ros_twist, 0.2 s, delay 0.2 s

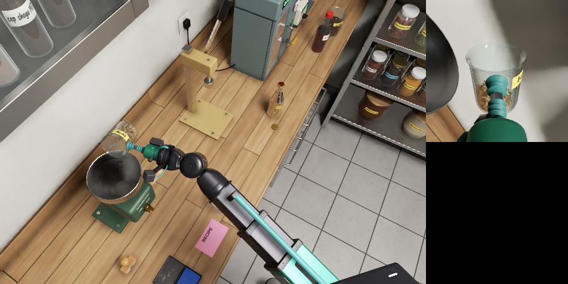R 142 811 459, -22 98 0, 18 4 98, 0. Camera -116 383 1220, 44 26 -86, 51 -86 0

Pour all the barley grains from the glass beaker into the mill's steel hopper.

twist: {linear: {x: -0.030, y: -0.007, z: -0.034}, angular: {x: 0.16, y: -0.67, z: 0.00}}
gripper: {position: 0.000}
